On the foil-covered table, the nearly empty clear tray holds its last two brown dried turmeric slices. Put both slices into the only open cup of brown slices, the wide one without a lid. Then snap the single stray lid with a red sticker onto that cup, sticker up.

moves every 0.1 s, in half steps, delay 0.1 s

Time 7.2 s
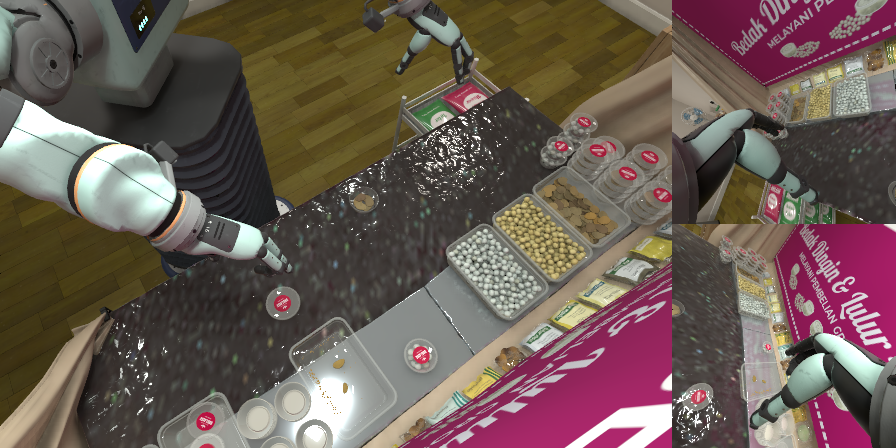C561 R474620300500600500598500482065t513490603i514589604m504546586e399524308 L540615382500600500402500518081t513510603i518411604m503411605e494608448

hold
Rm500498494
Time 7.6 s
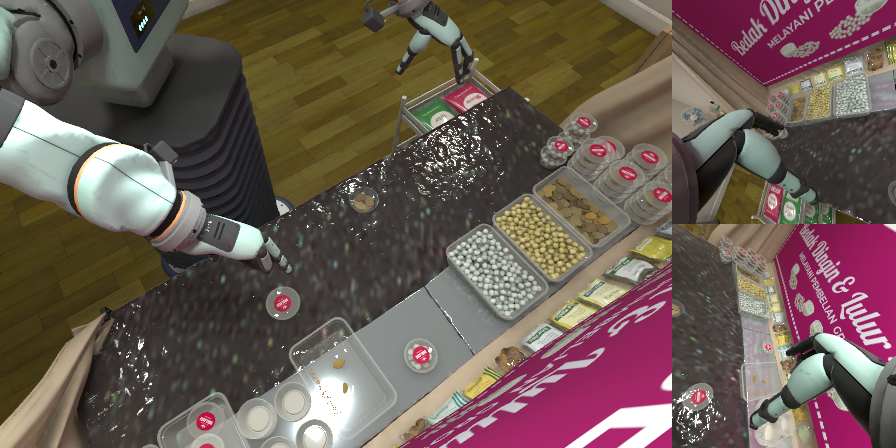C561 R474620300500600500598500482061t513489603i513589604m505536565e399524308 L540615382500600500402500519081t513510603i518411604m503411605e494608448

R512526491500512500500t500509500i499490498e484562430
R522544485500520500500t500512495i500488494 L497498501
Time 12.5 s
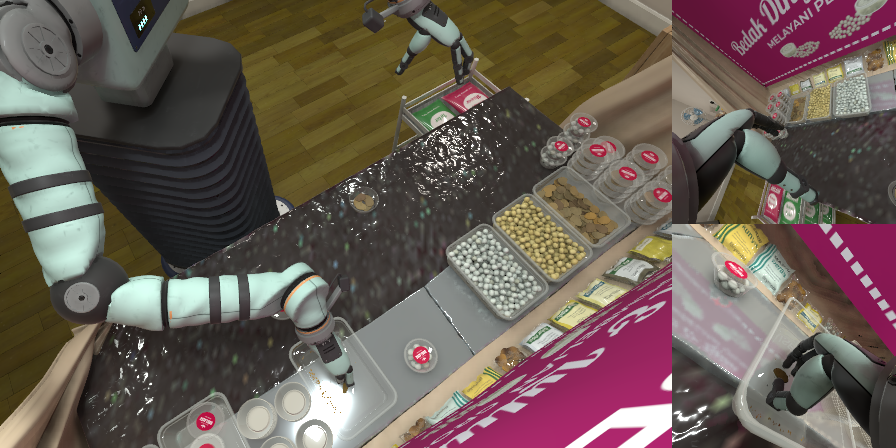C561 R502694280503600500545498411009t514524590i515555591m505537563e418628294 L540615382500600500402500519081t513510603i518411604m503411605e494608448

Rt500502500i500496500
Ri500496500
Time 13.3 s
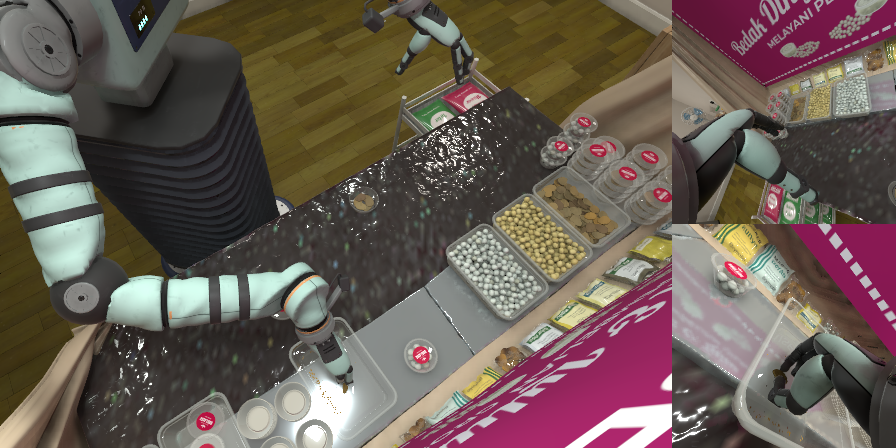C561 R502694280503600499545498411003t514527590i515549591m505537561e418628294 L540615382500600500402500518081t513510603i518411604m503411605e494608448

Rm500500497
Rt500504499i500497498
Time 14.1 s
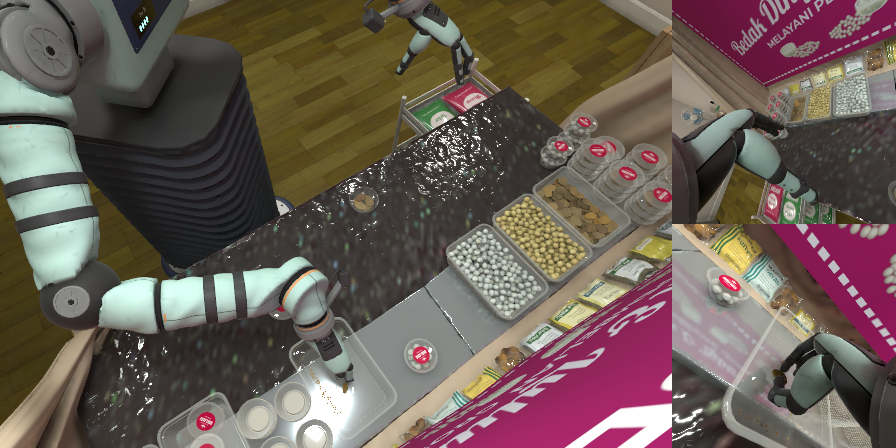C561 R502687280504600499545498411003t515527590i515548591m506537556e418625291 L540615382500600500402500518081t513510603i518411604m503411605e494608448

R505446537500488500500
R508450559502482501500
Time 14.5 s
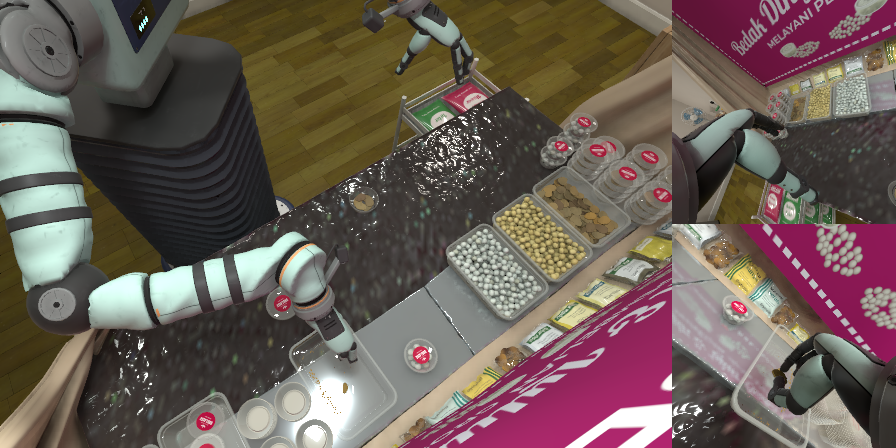C561 R503676288504600500552498415003t515527590i515548591m506537556e417622290 L540615382500600500402500518081t513510603i518411604m503411605e494608448

R517494605499472502500e531516519
R517498605500474500500e532522525
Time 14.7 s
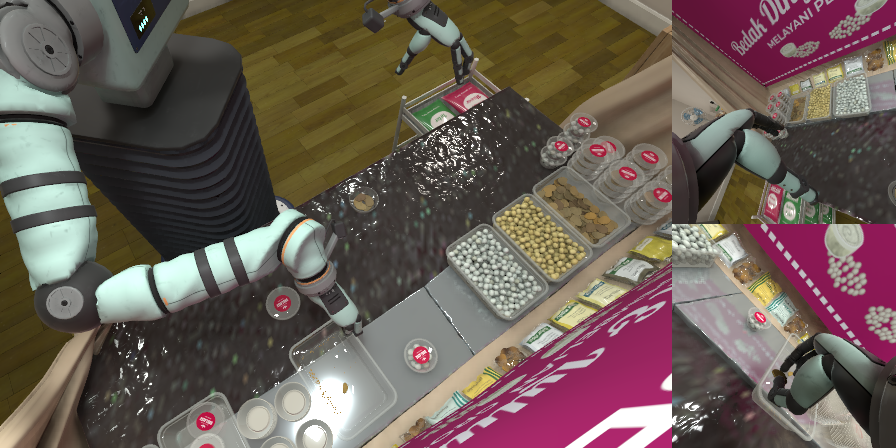C561 R505674299503600500561498421003t515527590i515548591m506537556e419623291 L540615382500600500402500518081t513510603i518411604m503411605e494608448

R514504606502474501500
R514506606501472503500
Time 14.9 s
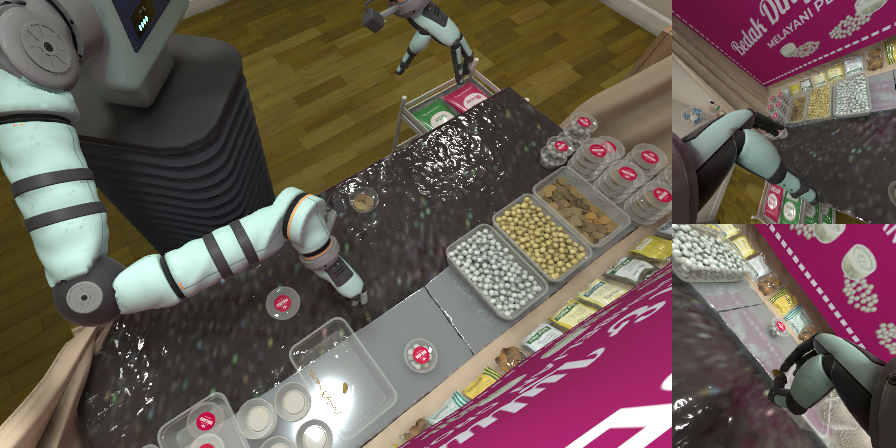C561 R507674310503600500569498427003t515527590i515548591m506537556e423625294 L540615382500600500402500519081t513510603i518411604m503411605e494608448

R514508606499472502500
R515510604500472500500
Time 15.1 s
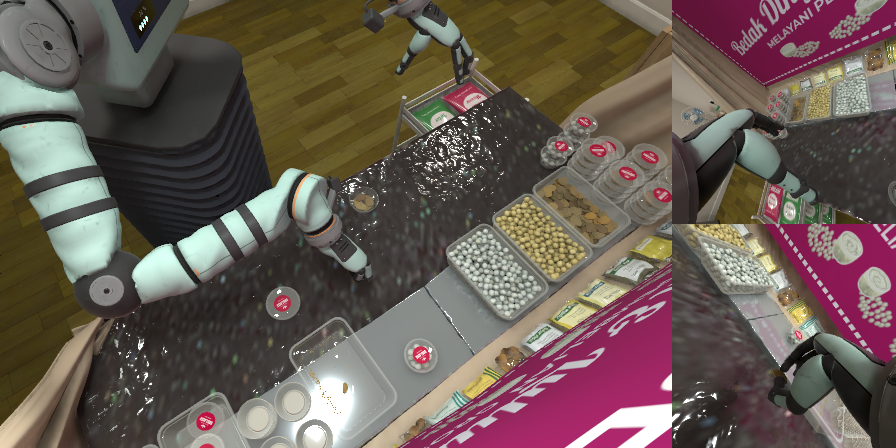C561 R509675322502600500576499435003t515527590i515548591m506537556e426629297 L540615382500600500402500518081t513510603i518411604m503411605e494608448

R515512604500472500500e540518540
R515514604502472501500e541516541
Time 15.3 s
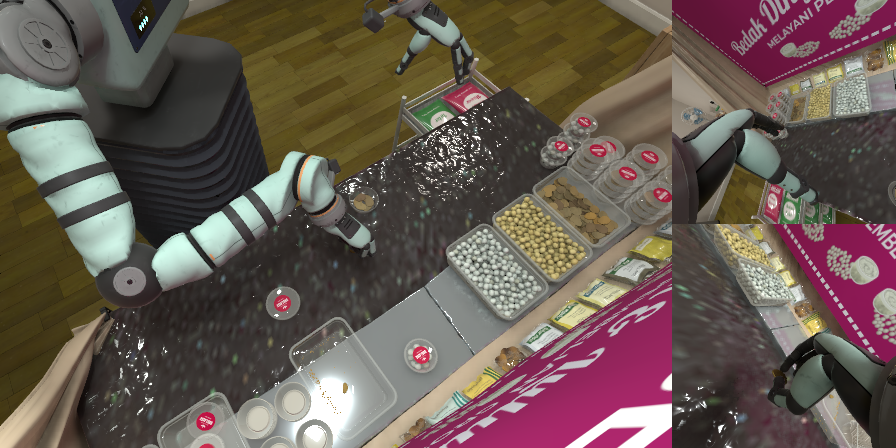C561 R511677333502600500583499444003t515527590i515548591m506537556e430632302 L540615382500600500402500518081t513510603i518411604m503411605e494608447

R515514604502472501500e541516546
R514514604500474500500e542514548
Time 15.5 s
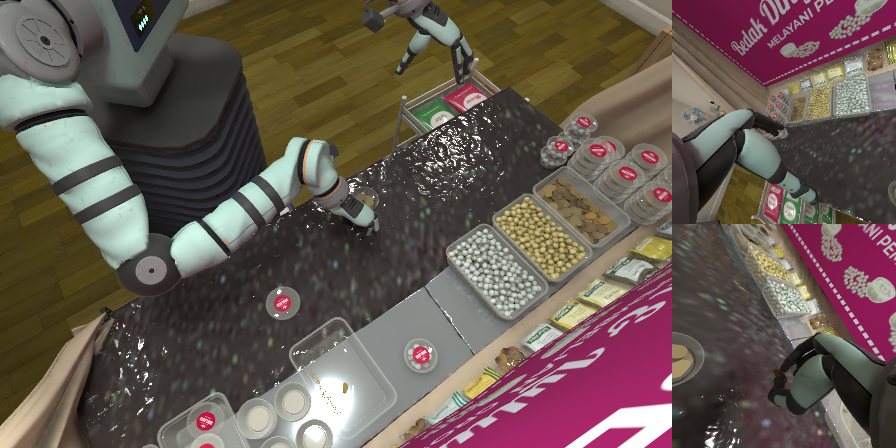C561 R513679345501600500588499453003t515527590i515548591m506537556e435634307 L540615382500600500402500518081t513510603i518411604m503411605e494608447

R513516601500474500500
R514520595500474500500
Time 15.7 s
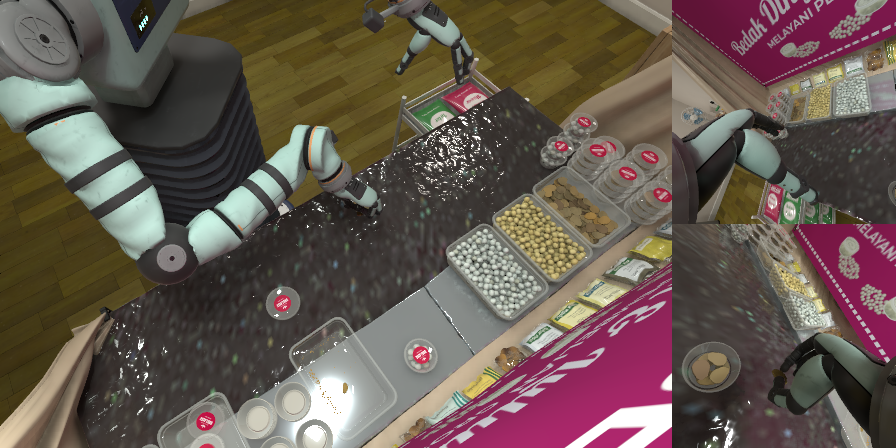C561 R515681356501600500593499462003t515527590i515548591m506537556e439635312 L540615382500600500402500518081t513510603i518411604m503411605e494608447

R509524567502484501500
R503526536
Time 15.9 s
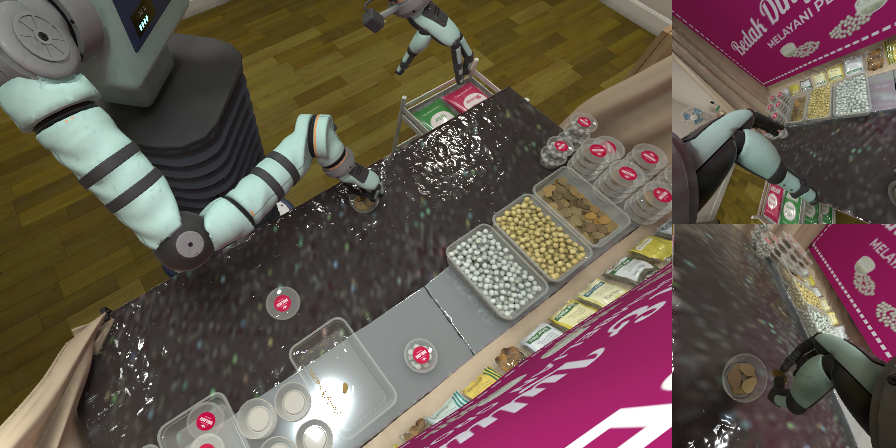C561 R516683367500600499596499472003t515527590i515548591m506537556e443637318 L540615382500600500402500518081t513510603i518411604m503411605e494608447

R500516516501498498500
hold
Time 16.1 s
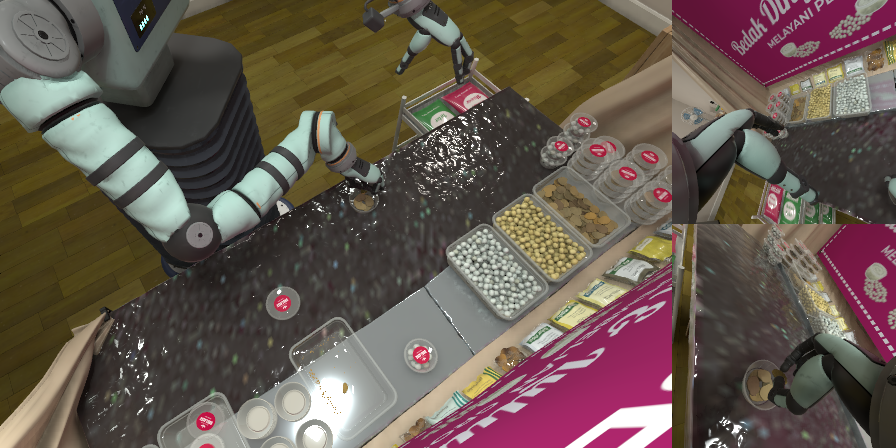C561 R517687371500600500596500474003t515527590i515548591m506537556e444638321 L540615382500600500402500518081t513510603i518411604m503411605e494608447

R498498499
hold
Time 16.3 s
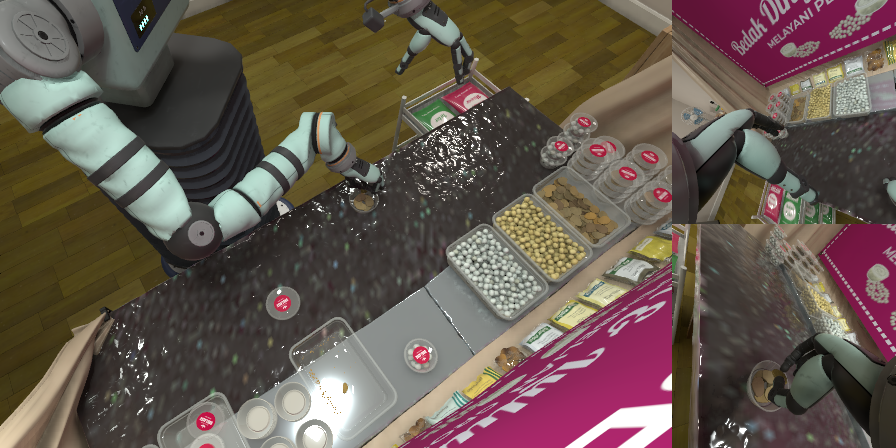C561 R517687372500600500597500474003t515527590i515548591m506537556e444638322 L540615382500600500402500518081t513510603i518411604m503411605e494608447

hold
hold
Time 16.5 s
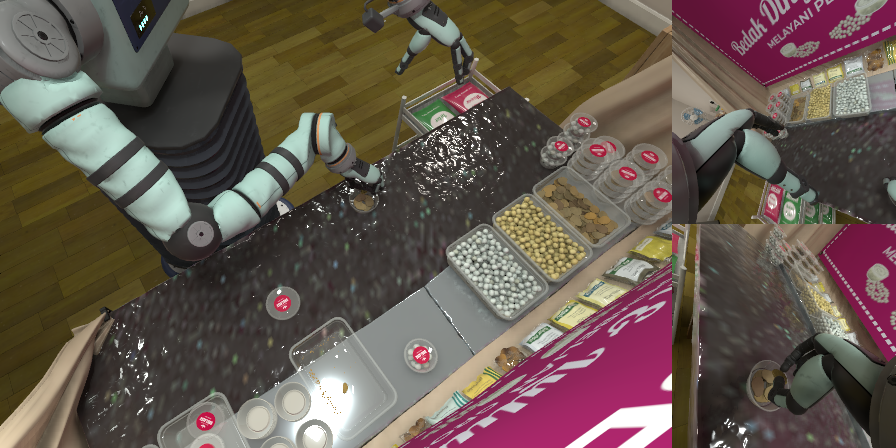C561 R517687372501600500597500474003t515527590i515548591m506537556e444638321 L540615382500600500402500518081t513510603i518411604m503411605e494608447

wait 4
R498512499
R498526499499500502500
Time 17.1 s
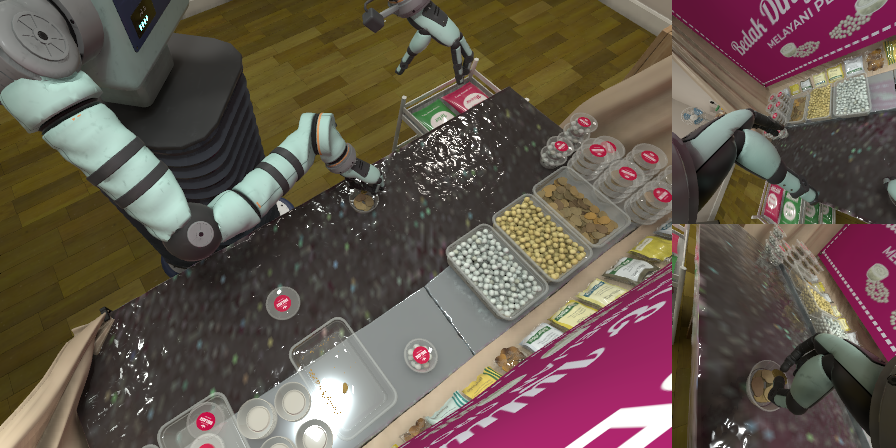C561 R517687372501600500597500474003t515527590i515548591m506537556e444638321 L540615382500600500402500518081t513510603i518411604m503411605e494608447

R497528501
R496524503e504500505
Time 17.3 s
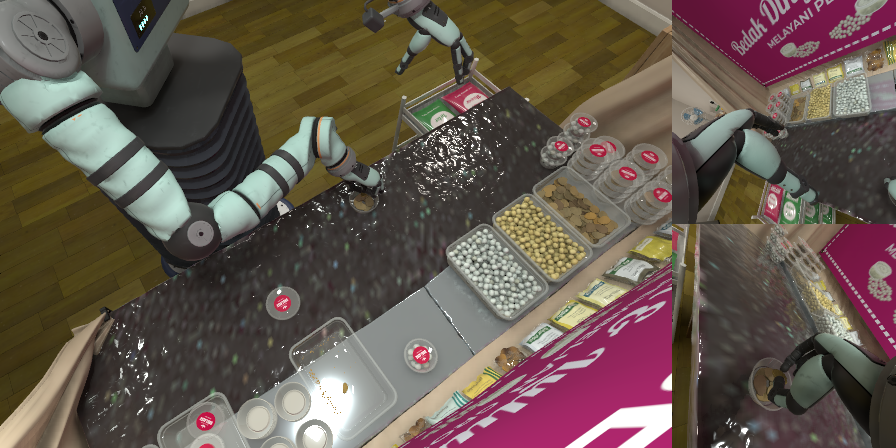C561 R517691371500600500597500474003t515527590i515548591m506537556e444639322 L540615382500600500402500518081t513510603i518411604m503411605e494608447

R497516501
R499506502
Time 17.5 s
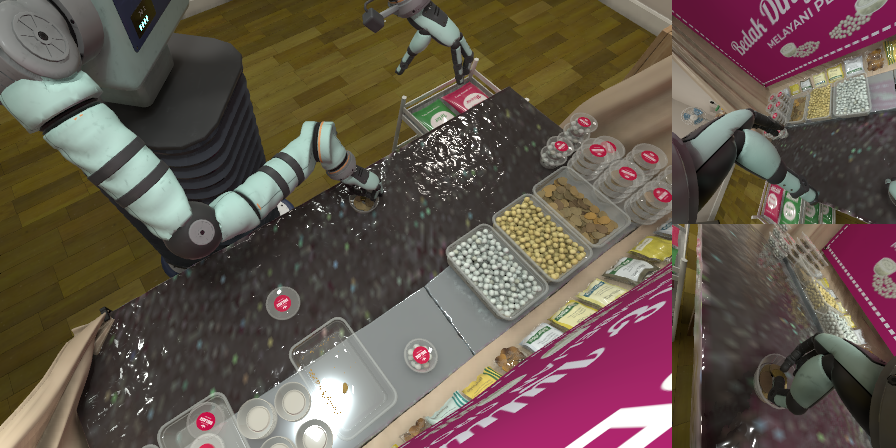C561 R517694371500600500597500474003t515527590i515548591m506537556e444639322 L540615382500600500402500518081t513510603i518411604m503411605e494608447

R499502502
hold
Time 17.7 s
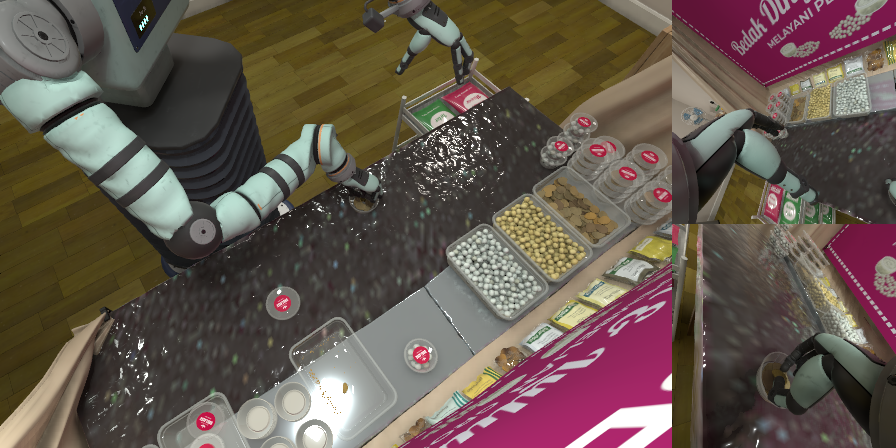C561 R517695371500600500597500474003t515527590i515548591m506537556e444639323 L540615382500600500402500518081t513510603i518411604m503411605e494608447

hold
hold
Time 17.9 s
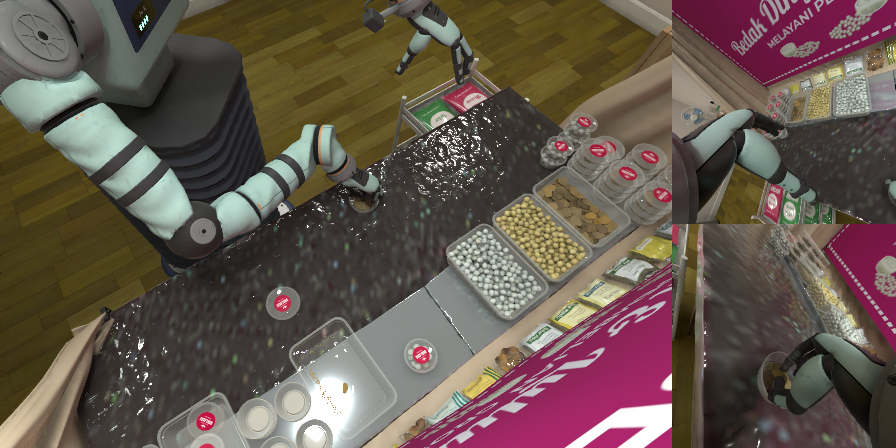C561 R517695371500600500597500474003t515527590i515548591m506537556e444639323 L540615382500600500402500519081t513510603i518411604m503411605e494608447

R497494501t500502499i500499500
Rt499500500i500499500
R499494502t500499500i500501500
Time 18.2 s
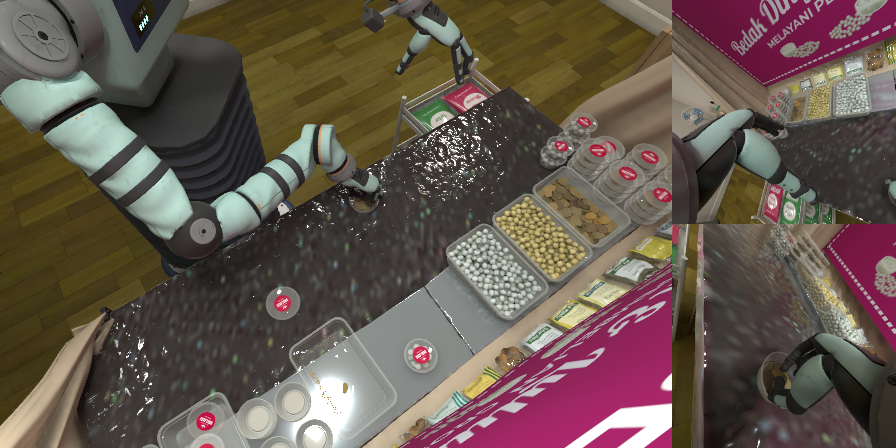C561 R517695371500600500597500474003t515527590i515548592m506537556e444639323 L540615382500600500402500518081t513510603i518411604m503411605e494608447

R499490502t500498500i500502500
R497472501t500497500i499503500
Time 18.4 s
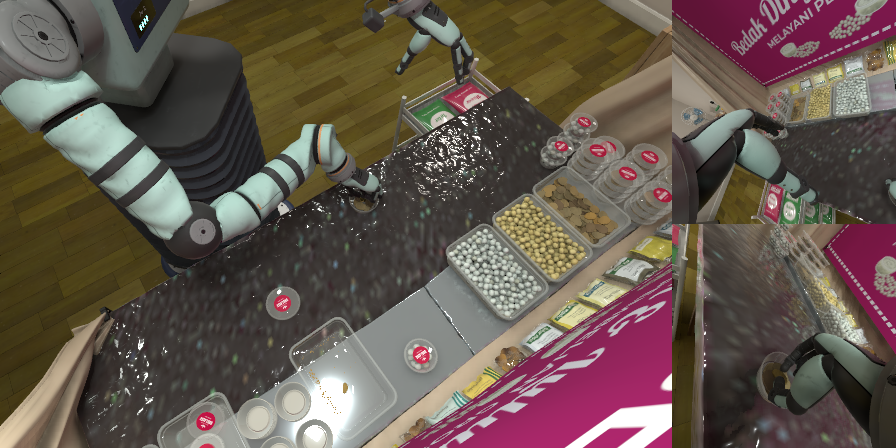C561 R517695371500600500597500474003t514527591i515548592m506537556e444639323 L540615382500600500402500518081t513510603i518411604m503411605e494608447

R498454495t500498500i499505500m500500503
R496440470500498500500m500500505
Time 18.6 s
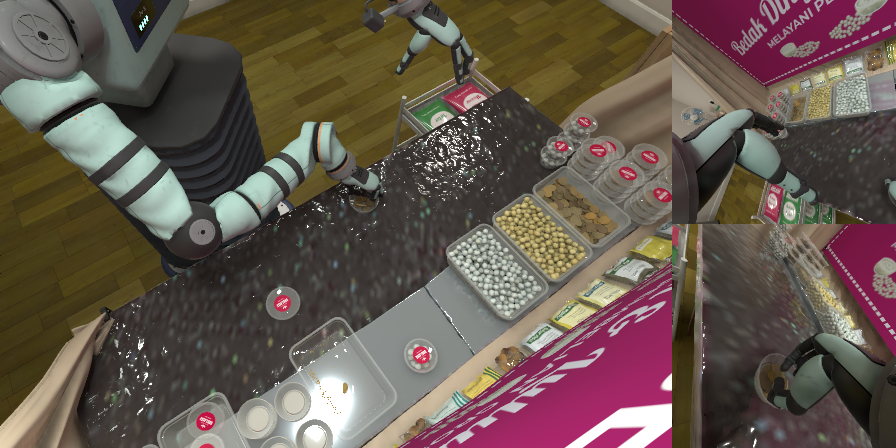C561 R517692371500600500597500474005t514526590i515550592m506537556e444639322 L540615382500600500402500518081t513510603i518411604m503411605e494608447

R492434443500496500500m500500505
R489448421501496498500m500500504e478462428
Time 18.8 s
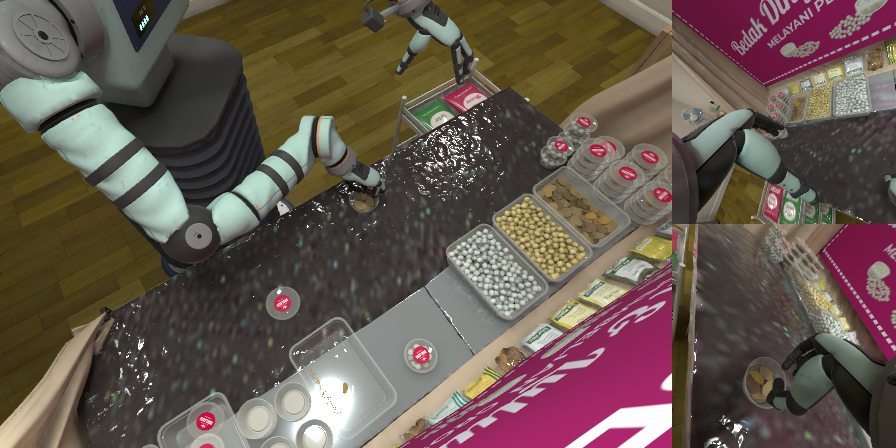C561 R517686368500600500597500475008t514525590i515553592m506536558e444637318 L540615382500600500402500519081t513510603i518411604m503411605e494608447

R487468404501496498500e468456421
R485482398500494500500e459454425
